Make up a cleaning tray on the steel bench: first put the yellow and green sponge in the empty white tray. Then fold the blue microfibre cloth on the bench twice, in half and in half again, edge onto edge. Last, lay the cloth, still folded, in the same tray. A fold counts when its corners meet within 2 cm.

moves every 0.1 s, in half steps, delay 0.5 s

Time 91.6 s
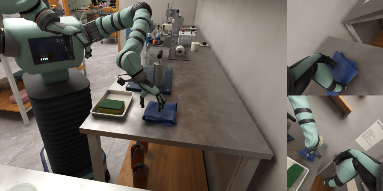C529 R448543391528596496590473465052t513507605i518572605m504571606e345503375 L507598401501600500404501530055t513494604i518425605m503427605e495517473

Li500502500
Li500502500m500502500
hold
Lm500502500
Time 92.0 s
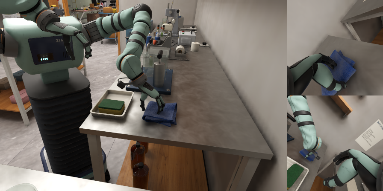C529 R448543391528596496590473465052t513507605i518572605m504571606e345503375 L507602401501600500404501529050t513490605i518428605m503428605e495519472

L497502502t500498500i500504500m500503500
Lt500495500i500506500m500505500
hold
Lt500496500i500505500m500505500
Lt500496500i500505500m500505500
L498504501t500496500
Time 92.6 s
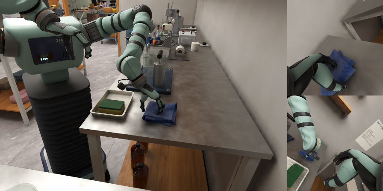C529 R448543391528596496590473465052t513507605i518572605m504571606e345503375 L508602401501600499404501529049t513491605i518429605m503429605e496519471

Lt500496500i500505500m500504500
L497502502t500496500m500504501
Lt500496500i500504501m500504501
Lt500496500i500504501m500504501
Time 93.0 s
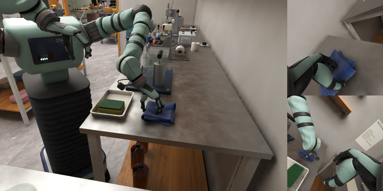C529 R448543391528596496590473465052t513507605i518572605m504571606e345503375 L508602401501600499404501529038t513486605i518435605m503435605e495519471

Lt500495500i500505500m500505500
Lt500495500i500507500m500505500
Lt500495500i500507500m500505500
Lt500495500i500506500m500505500
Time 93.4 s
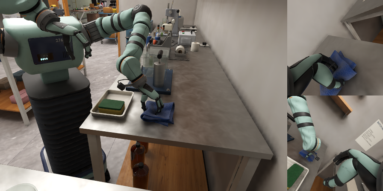C529 R448543391528596496590473465052t513507605i518572605m504571606e345503375 L507602400501600499404502529032t513483605i518438605m503438605e495519471

Lt500494499i500508499m500505500
Lt500493499i500508499m500505500
L499502503i500507499m500505500
Lt500498499i500502499m500505500
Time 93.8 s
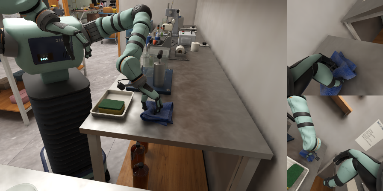C529 R448543391528596496590473465052t513507605i518572605m504571606e345503375 L507602400501600499404502529023t513479605i518443606m503443605e495519471

Lm500505500
Lm500506499
Lt500494499i500503499m500501499
Lt500490498i500505499m500502499
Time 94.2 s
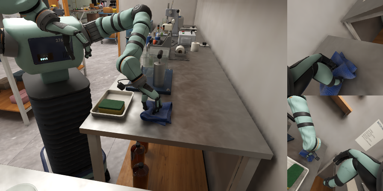C529 R448543391528596496590473465052t513507605i518572605m504571606e345503375 L508602400501600499404501529017t513477605i518448606m503447605e496519471

Lt500486496i500508498m500503498
Lt500486497
hold
L497504502
hold
Li499507498
hold
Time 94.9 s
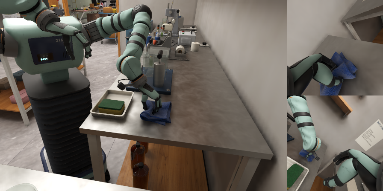C529 R448543391528596496590473465052t513507605i518572605m504571606e345503375 L508602401501600499404501529014t513476605i518450605m503450605e496519472

L498496501t501488496
L499486503
L498476504501502502500
L495464503501510502500
L491456505500520500500t501488497
L490452506500528500500
L487450505500534500500
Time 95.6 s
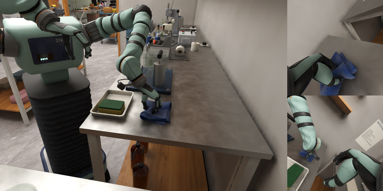C529 R448543391528596496590473465052t513507605i518572605m504571606e345504375 L507601400501600500404501530013t513475605i517450605m503449605e496519472

L487450505502536499500
L487452505500536500500
L486456508501536502500
L483458510501534502500
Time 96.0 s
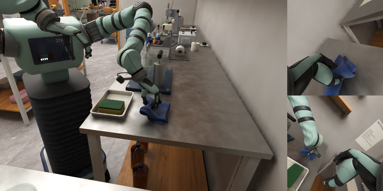C529 R448543391528596496590473465052t513507605i518572605m504571606e345503375 L506594401500600500408501540013t514475605i517450605m503449605e497515478

L478462511500534500500m501504499
L475468513500536500500
L471472517501536502500
L464478522501536502500i500508498m500503499
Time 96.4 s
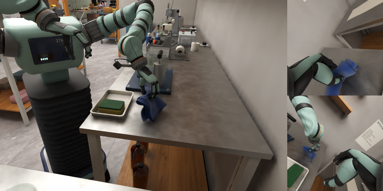C529 R448543391528596496590473465052t513507605i518572605m504571606e345503375 L504583402501600500423501563012t515474605i517450605m503450605e499513488

L457484526500536500500e501496530
L454490528500536500500t497488496
L450494530501536502500m500503499
L449498532501534502500i500508497
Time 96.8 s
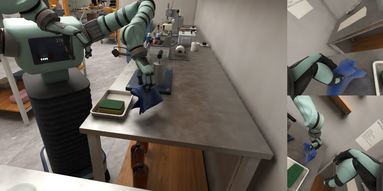C529 R448543391528596496590473465052t513507605i518572605m504571606e345503375 L499576405501600500443500582011t517474605i517450605m504451605e501512496

L447500532501534502500
L447500532503536501500t496489497
L448500531503536501500m500503499
L448500531501536502500
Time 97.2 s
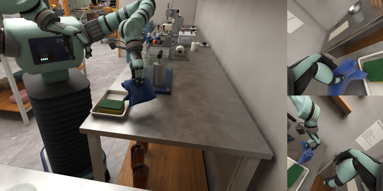C529 R448543391528596496590473465052t513507605i518572605m504571606e345504375 L490573410501600500467501595010t517474605i517450606m504451605e501512503

L453500530501532502500
L459500525501526502500
L476498514501516502500
hold
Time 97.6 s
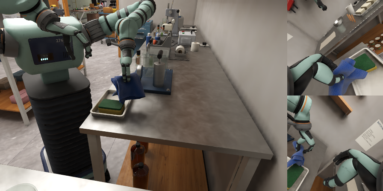C529 R448543391528596496590473465052t513507605i518572605m504571606e345504375 L479574417502600500494500600010t518473604i517451605m503451605e502513509

hold
hold
Lt496488496m500503499
hold
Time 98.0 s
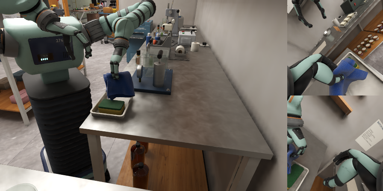C529 R448543391528596496590473465052t513507605i518572605m504571606e345504375 L470574423501600500516500599009t518473605i517451605m503452605e502514512

hold
hold
hold
hold
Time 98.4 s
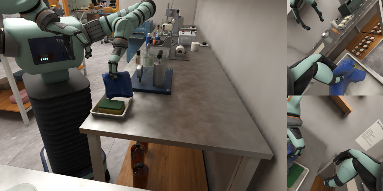C529 R448543391528596496590473465052t513507605i518572605m504571606e345504375 L470574423501600500517500599009t518473605i517451605m503452605e502514512

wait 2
L497498483
L498498466
L501496455
L502496452
L500498453e495496449
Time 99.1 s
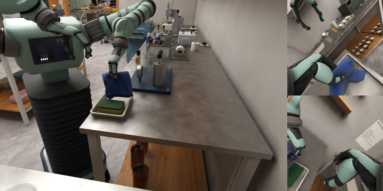C529 R448543391528596496590473465052t513507605i518572605m504571606e345504375 L470574423500600500517499599009t518473604i517451605m503452605e502514512

L500500458e495496456
L502506480498500501500e498504473
L502514503
L503516517
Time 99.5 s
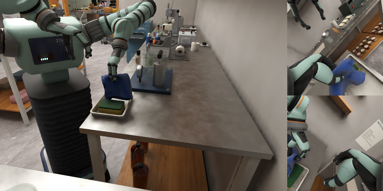C529 R448543391528596496590473465052t513507605i518572605m504571606e345504375 L470574413500600501517499599009t518473604i517451605m503452605e502514503

L501516525
L500516528
L500516528
L498516527
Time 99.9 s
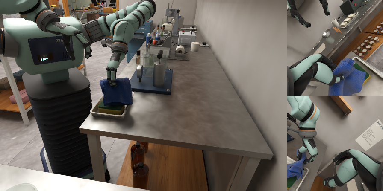C529 R448543391528596496590473465052t513507605i518572605m504571606e345503375 L471576408500600501517499599009t518473604i517451605m503452605e502514498

L498516527
L499516529
L499516529
L499516529
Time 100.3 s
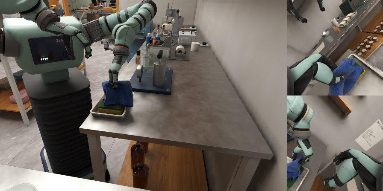C529 R448543391528596496590473465052t513507605i518572605m504571606e345503375 L472580413500600500517500599009t518473604i517451605m503452605e503516502

L499516529
L499514526
L497512523502500499500
L497506514
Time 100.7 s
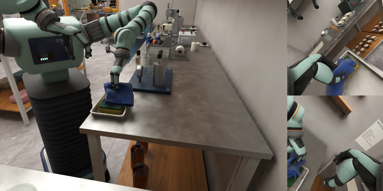C529 R448543391528596496590473465052t513507605i518572605m504571606e345503375 L472584419500600500517500599009t518473604i517451605m503452605e504518507

hold
L498498501
hold
hold
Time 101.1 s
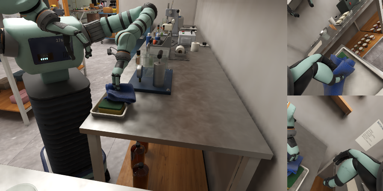C529 R448543391528596496590473465052t513507605i518572605m504571606e345503375 L472588425500600500517500599009t518473604i517451605m503452605e504520512

hold
hold
hold
hold
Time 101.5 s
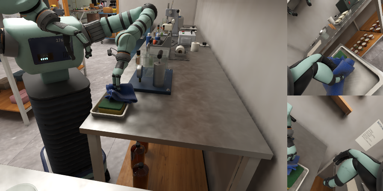C529 R448543391528596496590473465052t513507605i518572605m504571606e345503375 L472589426500600501516499599009t518473604i517451605m503452605e504520512

L499494514
L501492525498500501500
L501494530
L497496530
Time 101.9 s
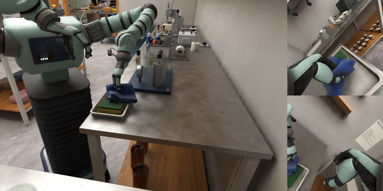C529 R448543391528596496590473465052t513507605i518572605m504571606e345503375 L472589426500600501516499599009t518473604i517451605m503452605e504520512

L492496526
L492496521
L494498513
hold
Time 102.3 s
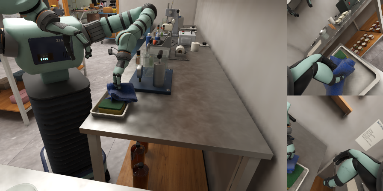C529 R448543391528596496590473465052t513507605i518572605m504571606e345503375 L472588429500600500516500599009t518473604i517451605m503452605e504520518

hold
hold
hold
L498498504499512498500
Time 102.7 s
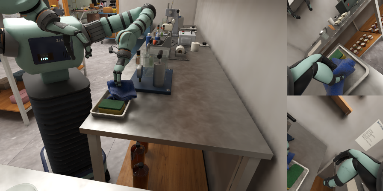C529 R448543391528596496590473465052t513507605i518572605m504571606e345503375 L472588435500600500516500599009t518473604i517451605m503452605e503521522

L499502505499522498500
L500504504500526500500
L500504504500526500500
L499506505500520500500
